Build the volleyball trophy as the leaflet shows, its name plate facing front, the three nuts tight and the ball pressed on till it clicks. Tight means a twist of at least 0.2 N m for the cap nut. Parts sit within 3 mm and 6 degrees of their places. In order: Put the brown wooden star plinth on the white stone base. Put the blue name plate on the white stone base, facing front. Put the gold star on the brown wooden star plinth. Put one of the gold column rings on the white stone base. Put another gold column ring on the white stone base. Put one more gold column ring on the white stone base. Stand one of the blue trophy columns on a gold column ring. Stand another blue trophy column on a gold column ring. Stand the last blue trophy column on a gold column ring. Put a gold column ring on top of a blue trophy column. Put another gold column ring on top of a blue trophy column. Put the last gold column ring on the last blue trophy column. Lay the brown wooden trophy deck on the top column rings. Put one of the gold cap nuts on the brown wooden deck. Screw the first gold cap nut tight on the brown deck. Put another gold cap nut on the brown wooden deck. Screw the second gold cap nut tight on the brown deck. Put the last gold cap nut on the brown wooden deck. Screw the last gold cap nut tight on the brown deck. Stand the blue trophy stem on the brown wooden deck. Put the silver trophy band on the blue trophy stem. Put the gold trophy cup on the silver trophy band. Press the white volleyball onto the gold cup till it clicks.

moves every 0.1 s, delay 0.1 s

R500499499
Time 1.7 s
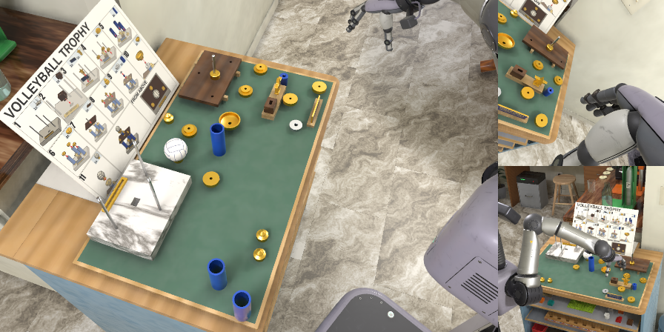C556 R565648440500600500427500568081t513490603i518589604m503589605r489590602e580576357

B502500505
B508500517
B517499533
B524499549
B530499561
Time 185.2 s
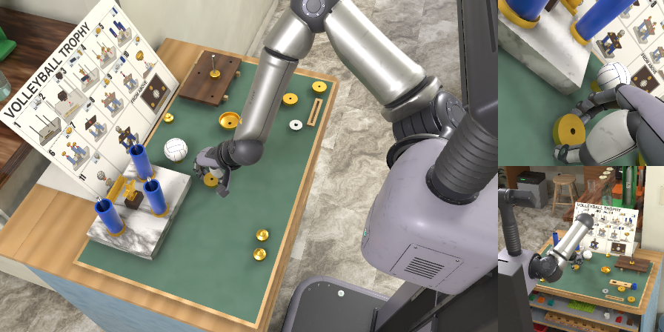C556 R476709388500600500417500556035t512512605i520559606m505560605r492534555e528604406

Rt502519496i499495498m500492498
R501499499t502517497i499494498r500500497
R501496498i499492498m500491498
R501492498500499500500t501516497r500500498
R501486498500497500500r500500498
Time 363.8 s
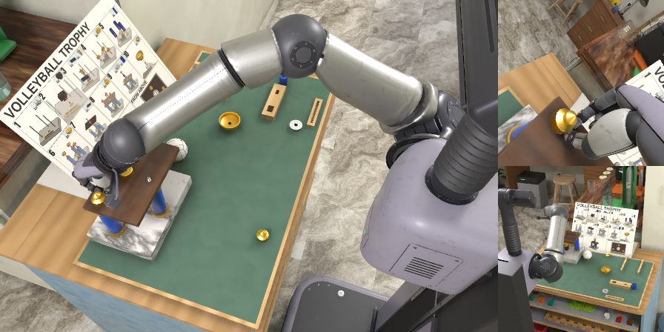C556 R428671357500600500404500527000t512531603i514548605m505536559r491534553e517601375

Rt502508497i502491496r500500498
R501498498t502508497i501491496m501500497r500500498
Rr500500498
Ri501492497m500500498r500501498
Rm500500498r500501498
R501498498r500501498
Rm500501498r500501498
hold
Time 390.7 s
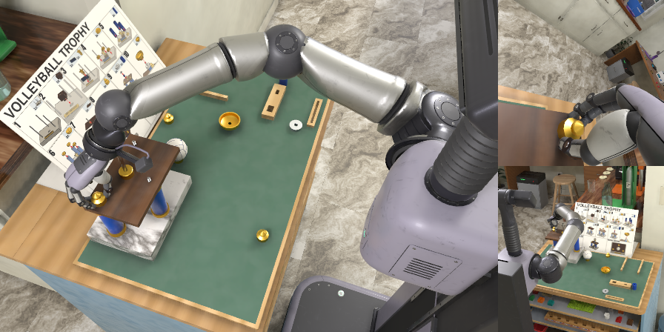C556 R427671353500600500416500446018t512521604i520553606m505552605r492534552e514619393

hold
Rr500500498
hold
Rr500500498
hold
hold
Ri498488496r500501499
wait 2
R502499499500503500500
R502499499500506500500t503517495m500493497r500501499
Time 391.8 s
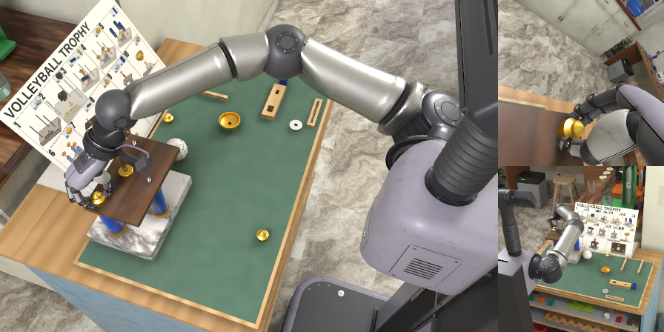C556 R427671353500600500416500446018t512521604i520553606m505552605r492535548e514619393

R501499500500508500500
R501499500500508500500t504519494i498487495m500491496
R501499500500506500500t504522493i498486495m499490496
Rt505524491i498485494m499489495
hold
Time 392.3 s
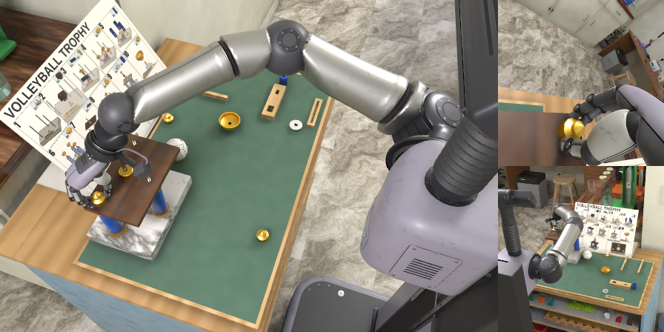C556 R427671353500600500411499455018t511522604i521552606m505552605r492536547e515616393

Ri497485494
Rt506524492
R501499499501501500500t506516496i497488496m500493498
R501499499501503500500t506519494i497487495m500492497
R501499499500506500500t506522493i497486495m500491497
R501499499500508500500t506525491i496485494m500489495
R501500499500508500500
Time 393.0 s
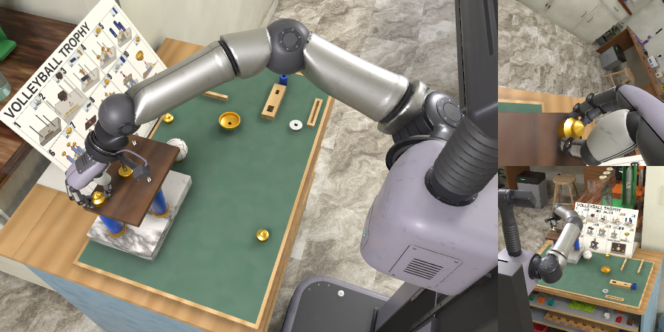C556 R427671353500600500409500459018t511522604i521552606m505552605r492536547e515614392

R501500499500506500500t507524491
Rt509524491
hold
hold
R501500500501503500500
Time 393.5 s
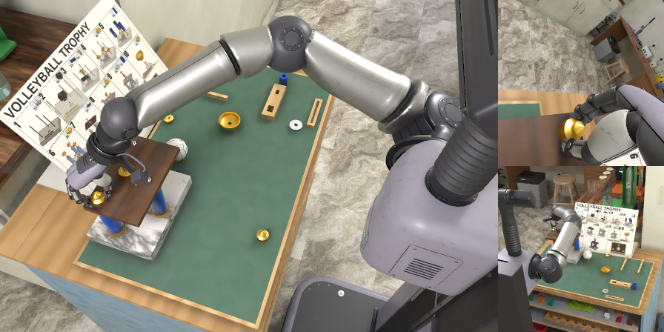C556 R427671353499600500406499465018t509522604i519552605m506552605r492536547e515613391

R501500500501506500500
R501500500500509500500t511525491
R501500500500509500500
R501500500500507500500
hold
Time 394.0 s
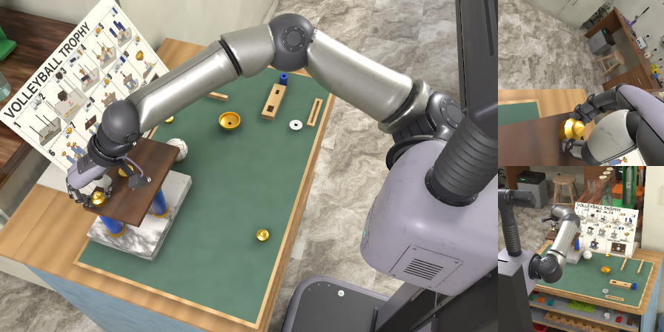C556 R427671353499600500403499474018t509522604i519552605m506553605r492536547e516610389

hold
Rt513525491
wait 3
Rt514525491
hold
hold
Rt515526491i498484494
hold
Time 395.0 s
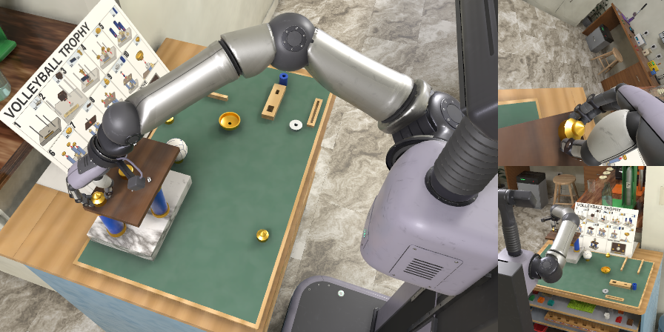C556 R427671353499600500403499475017t515522604i519552605m506553605r492536547e516610389

Rt504523491
hold
Rt500522492
R501499500500500500500
hold
Rt500522492i498486494
hold
Rt499521492
Rt499511497i499494498m499495498
Rt501500500i499500500m500500501
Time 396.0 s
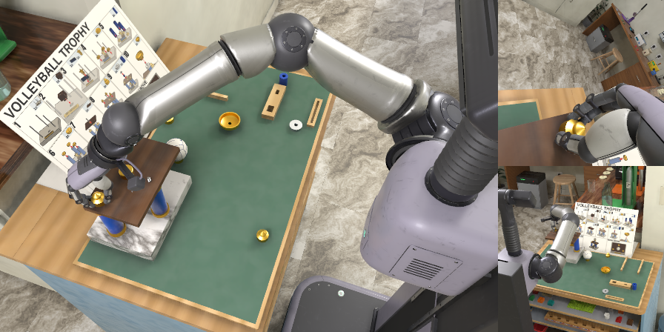C556 R427671353499600500403499475018t519522604i520551605m505553605r492536547e516610389

Rt500499500i499502500m500502500
Rt500498500i499503500m501503500
Rt500496500i500505500m500505499
Rt497489500i500514500m500512500r500499504
Rt496491500r500497505
Rt495494500i500509500r500498506
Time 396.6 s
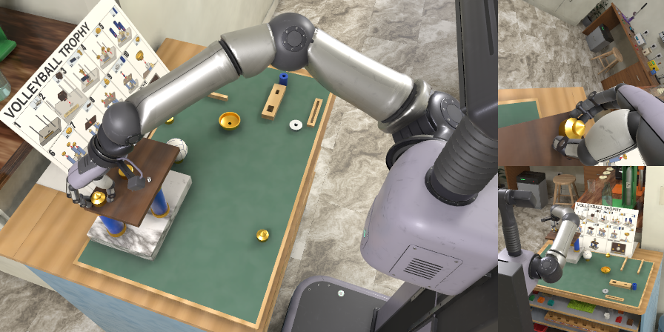C556 R427671353499600500403499475033t518515604i520561605m506562605r492535549e516610389

Rr500499505
hold
Rt499500500r500500502
Rt499500500
Rr500500501
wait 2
R501496500e499494500
R501491500
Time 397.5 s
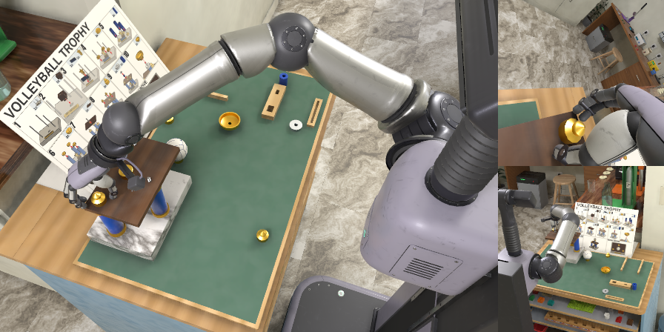C556 R427671353499600500403499475042t513511604i520567605m506566605r492534555e516609389

R501485500
R502480499
R508475498500498500500
R516475496500495500500
R530481493500490500500
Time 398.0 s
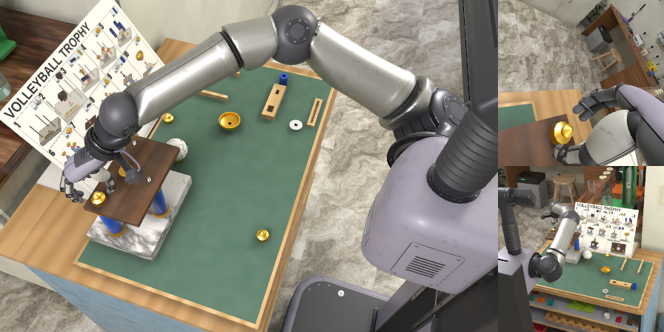C556 R427665353499600500403499474042t513512604i520567605m506566605r492534556e517606389

R542489491500486500500
R551494490500483499500e526485530
R555497491500482499500
R556500492500481499500
R556505492500482500500
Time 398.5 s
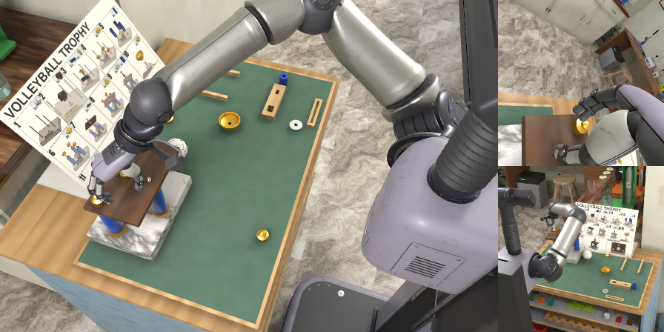C556 R445660350499600500410499456042t513512604i520567605m506566605r492534556e527598399

R555513495500483499500e524500527
R552522498500485499500
R550528502500487499500
R548530503500488499500e517507522
R547531503500488499500
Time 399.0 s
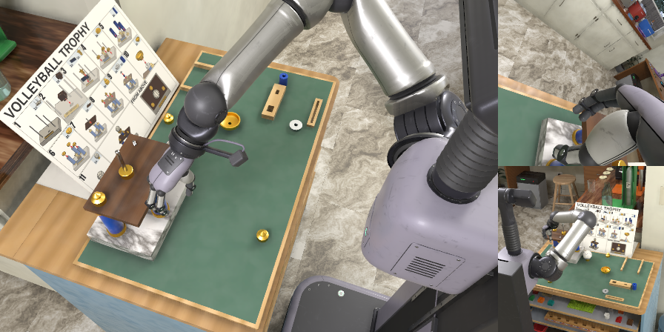C556 R470668349499600500425500434042t513512604i520567605m506566605r492534556e539597412

R547532503500488499500
R547533502500487500500
R547532502500487500500e512508514
R546531503500488500500
R545530504501488499500e511510513
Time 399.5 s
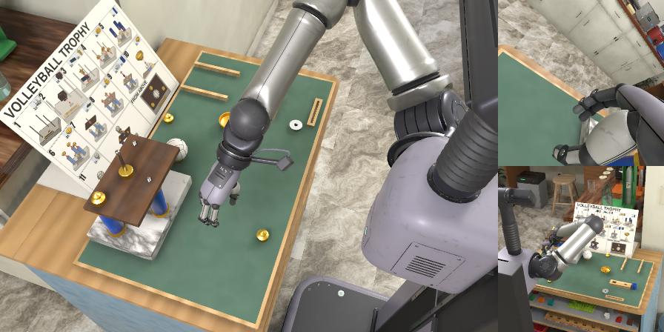C556 R490682350499600500439499421042t513512604i520567605m506566605r492534556e545600419

R541532504501489499500
R536535501500491499500e500516509
R525536500500494500500
R514535499
R505531499
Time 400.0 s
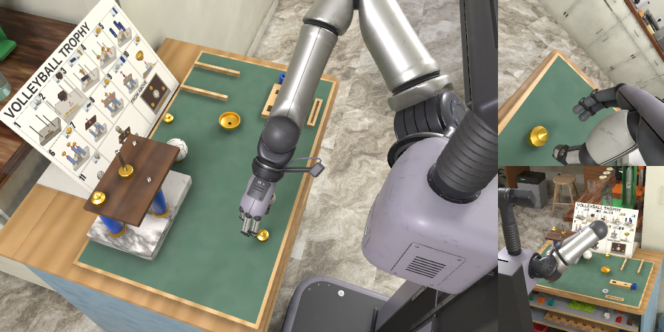C556 R506697352500600500450500413042t513512604i520567605m506566605r492534556e545609423

R502526500
R500518499
R500512499
R500506499
hold
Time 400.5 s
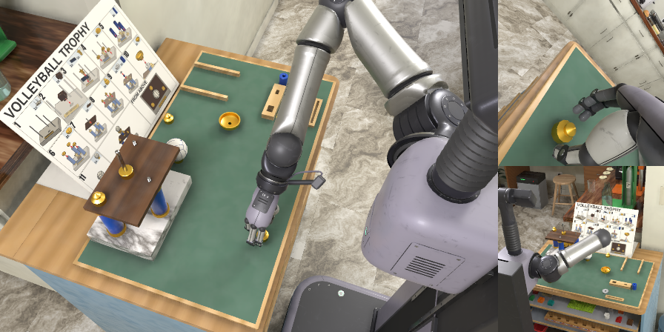C556 R507706352500600500450500413042t513512604i520567605m506566605r492534556e543619426

hold
hold
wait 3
R499500498
hold
hold
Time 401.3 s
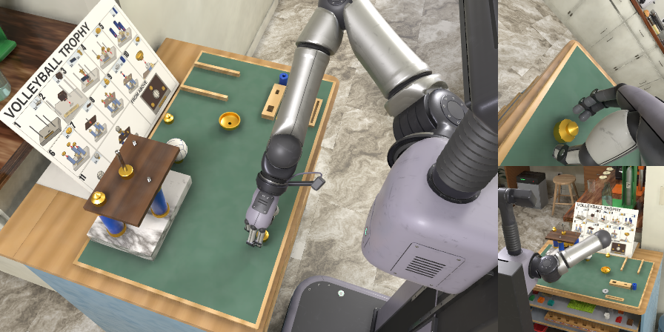C556 R506706352499600500450500413042t513512604i520567605m506566605r492534556e543619426

hold
R500501499t500503500i500497500m499497500
R500503499t500507500r500500499
R499506499t500503500m500498500r499500500
R498507498t500508499i500496499m500496499r500500499
R498507498t500499500i500499500m501500500r500500501
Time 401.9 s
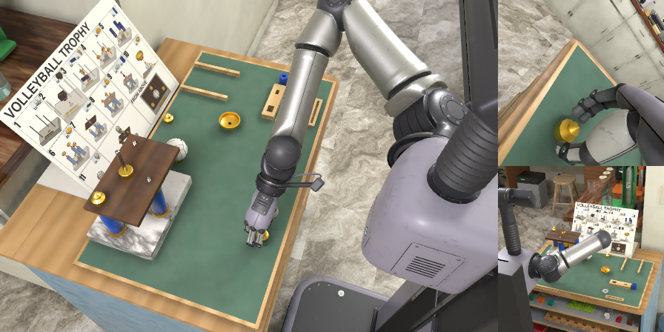C556 R506708352500600500450500413035t513516604i520564605m505564605r491534555e542621426

R499505497m500501500
Ri500502500
Ri500501500
R500500499
hold
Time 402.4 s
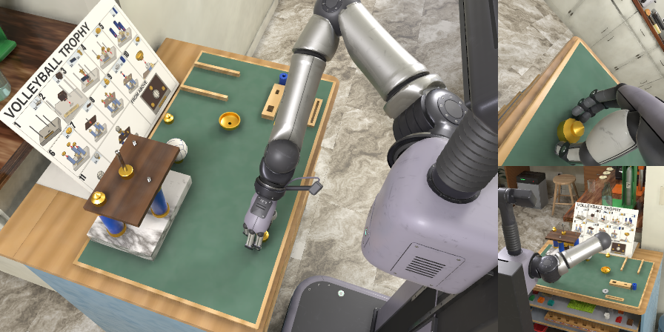C556 R506710351499600500450500413036t513515604i520564605m505564605r492534556e542622426

hold
Rt500505500i500495500m500495500
hold
Ri500495500m500495500
Rt500504500i500495500m500495500
Rt500504500i500495500m500495500
Ri500495500m500495500
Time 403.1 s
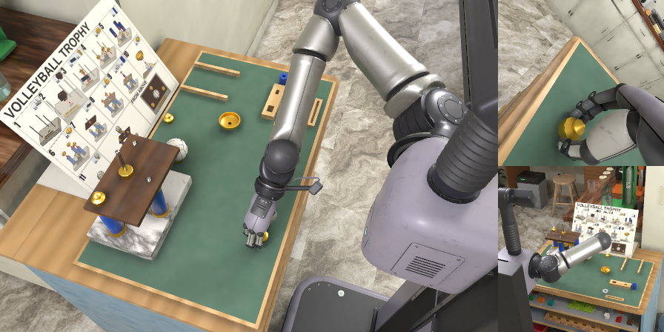C556 R506710351499600500450500413024t513521604i520557605m505557605r492534556e542622426

Rt500499500i501500500m500495500
Rt500502500i500499500m500499500
Rt500509498i499496499m500498499r500500498
Rt501513497i499494498m500497498
Rt501510498i499496499r500500497
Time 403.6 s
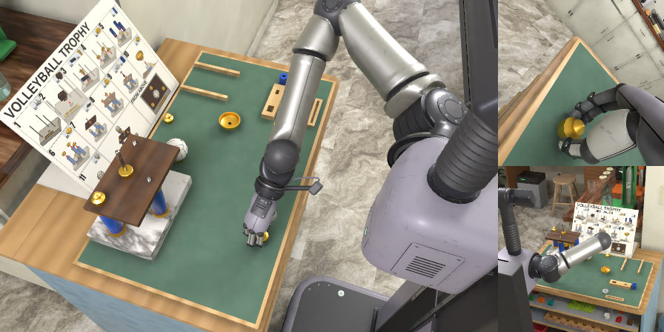C556 R506710351499600500450500413020t513522604i520555605m505554605r492534555e542622426

Rt501509498i499495499
Rr500500498
Rr500500498
Rr500500498
hold
Rr500500498
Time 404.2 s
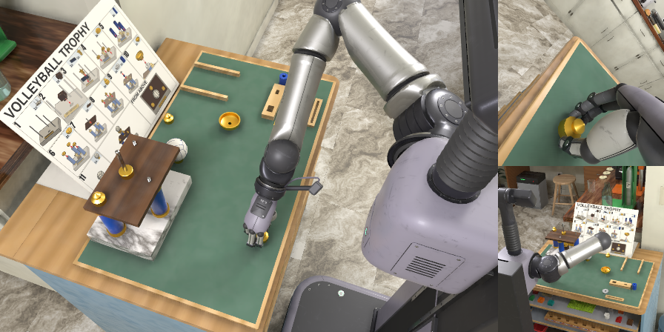C556 R506710351499600500450500413020t513523604i520556606m505554605r492534550e542622426

hold
hold
Rr500501498
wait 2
R500497499
R500493499r500501499
R500487499
R500481499
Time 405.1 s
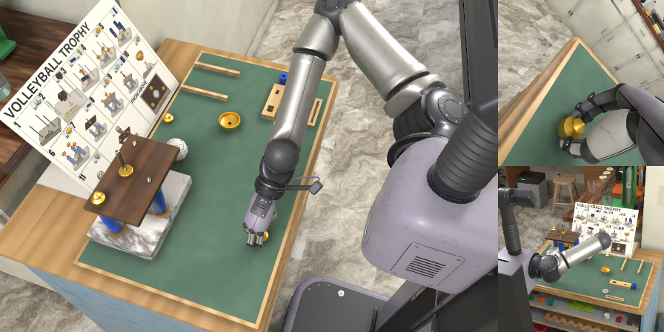C556 R506708351499600500450500413020t513523604i520556606m505554605r492535547e542620426

R499474500
R496469502500499499500
R490466508500500499500e509453484
R483465514
R478465519
